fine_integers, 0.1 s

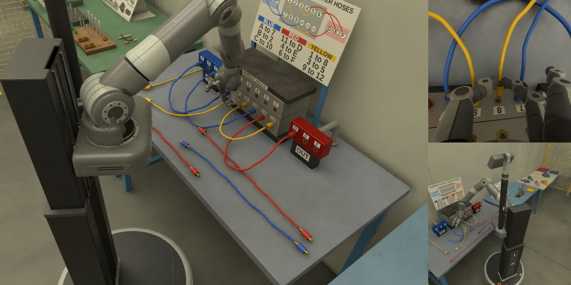R 468 466 88, 3 18 -98, -50 85 14, 3, tips 0 -14 175, 30 101 174, 0 12 176, -30 98 176. Base. Camera 228 -830 1026, 11 73 -67, 99 -11 5
46782,46593,8833,-7890,29573,2511,344,0,-1431,17546,3034,10144,17385,0,1242,17630,-3034,9809,17555,0,0,0

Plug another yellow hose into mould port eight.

47237,46840,8812,-7759,29602,2503,0,0,1164,16191,3034,10148,17384,0,-2452,15482,-3034,9801,17560,3,3,-1
